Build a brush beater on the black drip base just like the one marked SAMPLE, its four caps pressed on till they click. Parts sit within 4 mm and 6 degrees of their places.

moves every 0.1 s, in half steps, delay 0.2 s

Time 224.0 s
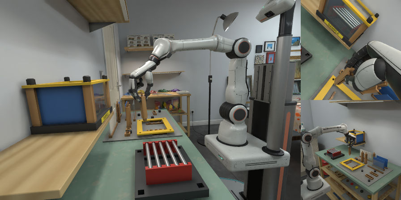C511 R488539438503600502402503479009t520552675i535584679m509579676r485561579l469560572e621480465

R503496408498512500500
R501494408498510500500
R503496408498510500500
R501496410498510500500
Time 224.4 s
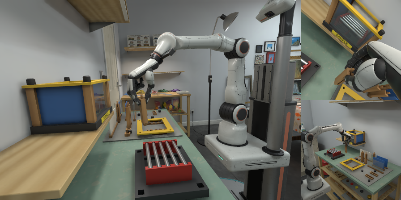C511 R488539417502600503401503488009t520552675i534585679m509579676r485561579l469560572e618479465

R501498410498510500500t508521493i496479492
R501498408498510500500
R501498408498510500500
R499496410498508500500
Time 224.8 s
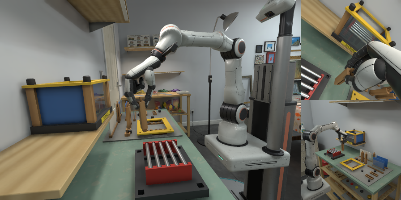C511 R488538397502600502400503496009t520552675i534584679m509579676r485561579l469560572e611480460

R501498410498508500500m500499500
R501498410498508500500
R501500408500506500500
R499502410500506500500
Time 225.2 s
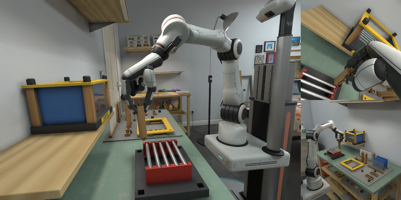C511 R487538374503600501400503504009t521552675i535584679m509579676r485561579l469560572e599483448

R499504408498506502500i495478491
R499508408498506502500
R499518412
R500528418500502500500
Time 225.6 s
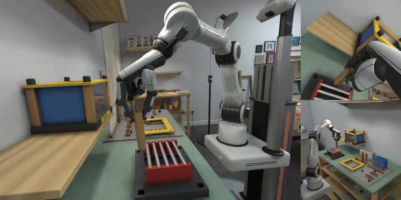C511 R487539356502600502400502509009t521552675i535584679m509579676r485561579l469560572e592488437

R500542442498502500500
R502552472
R502546496t508521493m500500501
R502534502
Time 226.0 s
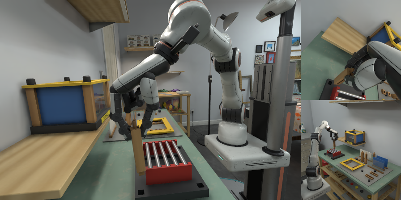C511 R486547337502600502401502512009t521552675i534584679m509579676r485561579l469560572e586497423

R500518504
hold
R502498504
hold
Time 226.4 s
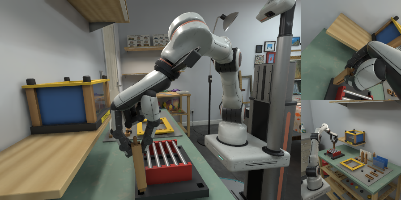C511 R486554337502600501401502511009t521551676i534584679m508579677r485561579l469560572e586496424

hold
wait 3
R500496506
hold
hold
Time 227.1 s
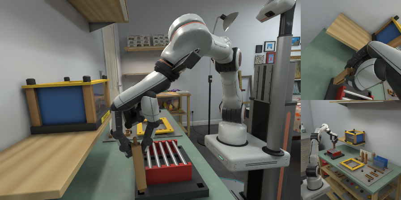C511 R486554337502600501401502511009t521551676i534584679m508579677r485561579l469560572e586496425

hold
R504498504500504502500
R506500504500508504500
R506500504500508506500
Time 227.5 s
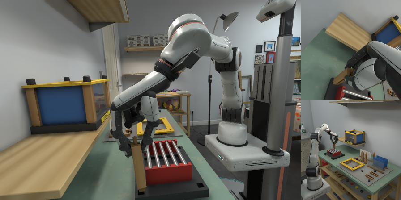C511 R486554338502600501401501513009t521551676i534584679m508579677r485561579l469560572e587496425

R506498502498508504500
R506498502498508504500
R506500504500508504500
R504500504500508504500t509521493i495477491m500501500
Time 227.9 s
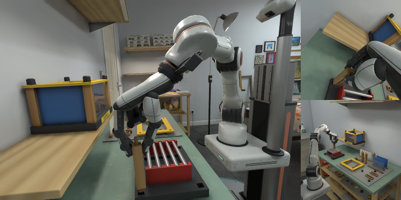C511 R487554338498600500402498519009t521551676i534584679m508579677r485561579l469560572e588495425

R504500504500508504500
hold
hold
Rt500524491i498485495m500492496
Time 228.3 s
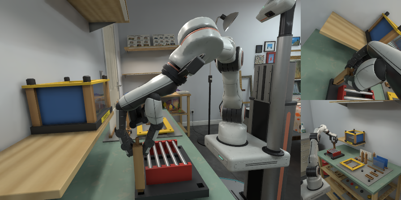C511 R487555338496600501403495524008t524552676i533583678m508580677r485561579l469560572e589495424

hold
hold
Ri497482494m500498500
R502496502498500500500
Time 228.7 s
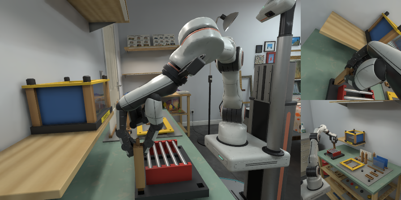C511 R487555338496600501403496524004t522554675i534584679m508574674r485561579l469560572e588496424

R502496502496500500500
R500498504494498500500
R500498506494498498500t502523492i496481493
R500498506494498498500
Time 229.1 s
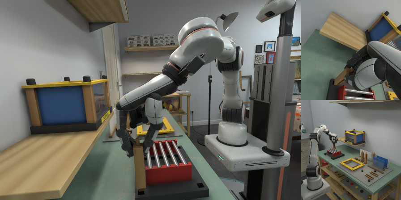C511 R487555338496600499403496523004t522554675i535584679m508574675r485561579l469560572e589495425

R500496504494498500500
R500496506494498500500
hold
R502498504498500500500
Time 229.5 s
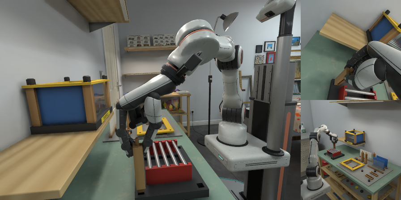C511 R487554338496600495403498522003t522554676i535584679m508574675r485561579l469560572e590493427

Ri495479493
R502496502
hold
hold
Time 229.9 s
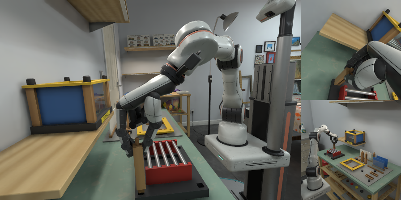C511 R487554339496600493402498522003t522554676i534584680m508574675r485561579l469560572e590493428

hold
R502498502498502500500
R502500502498504502500
R502500502498504504500t503523491i496479492m500499500
R504498502
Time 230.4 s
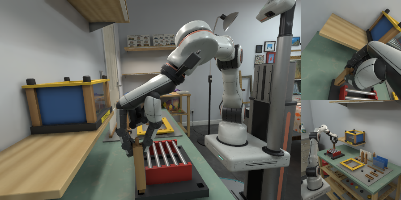C511 R487554338496600493403498523003t522554676i534584680m508574675r485561579l469560572e590493428

R504498502500502502500
R502500502
R500502502
R500500504
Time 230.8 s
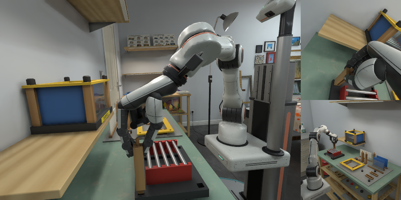C511 R487555338494600493403496525003t522554676i535584680m508574675r485561579l469560572e591492428

R502500504t504523491i495478492m500501500
R502502502
R500506502
R500508504
R502498502
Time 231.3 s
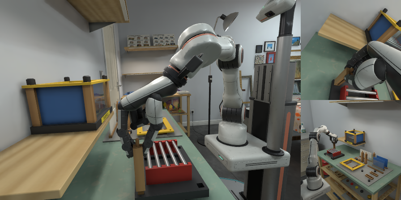C511 R487555338494600493403496525003t522555675i534584680m508575675r485561579l469560572e591492428

hold
hold
R500496504
hold
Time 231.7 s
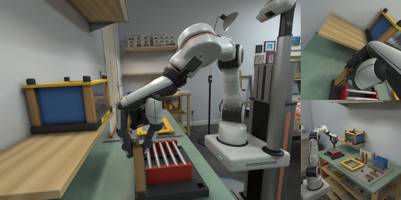C511 R487555338494600493403496525003t522555675i534584680m508575675r485561579l469560572e591493428

hold
hold
R502496504500498502500
R504496504i496477491m500501501
hold
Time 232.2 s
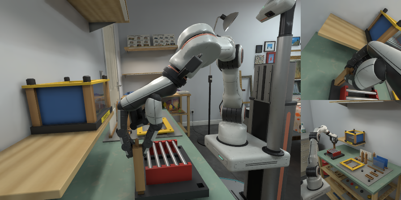C511 R487555338494600493403496525003t522555675i534584680m508575675r485561579l469560572e591493428

R502500502
hold
R502502502
R502502502
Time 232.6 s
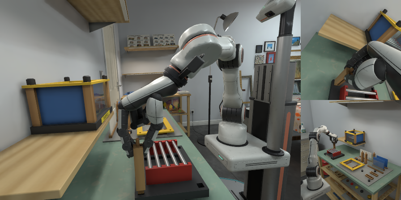C511 R487555339493600493403495524004t522555675i536584679m508575676r485561579l469560572e591492429

R502502502
R502502502t505523491i494477490
R502504502
R502506504
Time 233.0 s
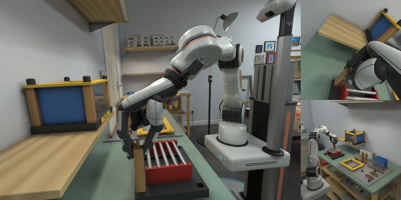C511 R487556339493600493403495524004t522555675i536584679m508575676r485561579l469560572e591492429

R502506504
R500504502
R500504502
R500504502
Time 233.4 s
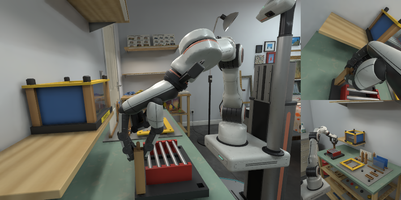C511 R487558339493600493403495524004t522555675i534584679m508575676r485561579l469560572e591492429

R502502502
R502500502
hold
hold
Rt503513496i497486495
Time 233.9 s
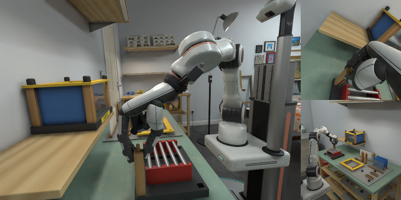C511 R487559339493600493403495524004t522554675i534585679m508575676r485561579l469560572e591492428

Rt500501500i500499500
Rt500499500i500501500m500501500
Rt500498500i500501500m500502500
Rt500498500i500502500m500503500
Rt500497500i500503500m500504501
Rt500494500i500503499m500508501r500499502l500499502
Rt500492501i499501499m500508502r500497509l501497507
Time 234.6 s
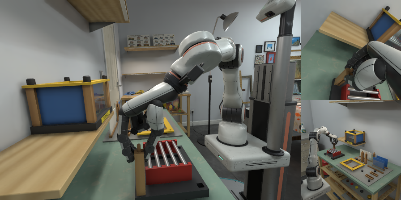C511 R487559339494600493403495524009t522552676i534587679m508578676r485561579l469560572e591492428

Rt500492501i499499499r500499507l501498505
Rr500499504l501498508
Rt499494501r500500503
R502502502t499495502m501501500l501498504
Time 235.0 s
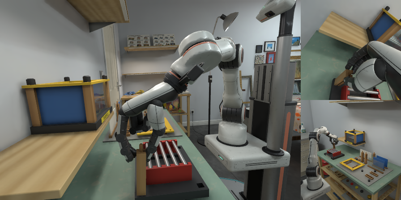C511 R487559339493600493403495524019t522546676i533588678m508586678r486559587l469557578e591492429

Rr500500503l501500502
Rr500500503l501500502
Rr500500503
hold
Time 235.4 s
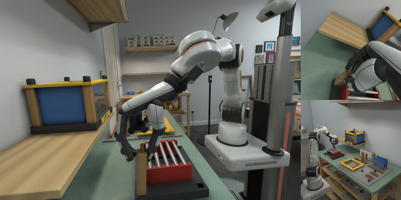C511 R487558339493600493403495524020t521545676i533588678m509587678r486558590l470555584e591492429

Rr500499502
hold
Rt500495501
hold
hold
R502498502
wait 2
Rt499495501
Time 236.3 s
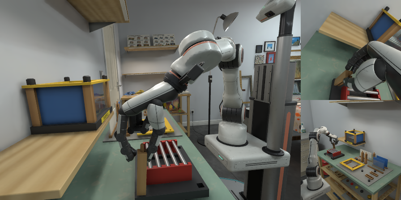C511 R487558339493600493403495524021t522545677i533588678m509587678r486557594l470555585e591492429

Rt499490501i500504500m500505500
R504502502498500504500t499489501
R506504502499500508500t499489501
R508504501501500508500
R508504501501500508500t499490502i500501500
R508504501499500508500t499489502
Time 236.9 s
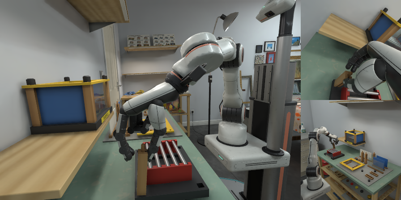C511 R487558339489599492403491524028t522542676i533592678m509592678r486557594l470555585e593491430

R508504501499500508500
R508506501501500508500t499489501
R510506501501500508500t499488501
R510506501501500508500
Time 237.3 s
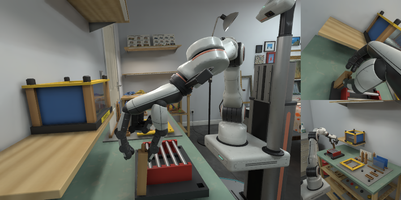C511 R487558339483598492404486524029t522542676i533592678m509592678r486557594l470555585e594490431

R510506501499500510500t498487502
R510506501499500510500
R510506501501500508500t498487502
R510506501501500508500t498486502
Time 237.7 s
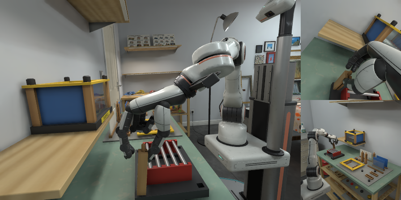C511 R487557339477597491405480524029t522542676i533592678m509592678r486557594l470555585e596489432

R510506501501500510500t497486502
R510506501499500510500t497485502
R510508501499500508500
hold
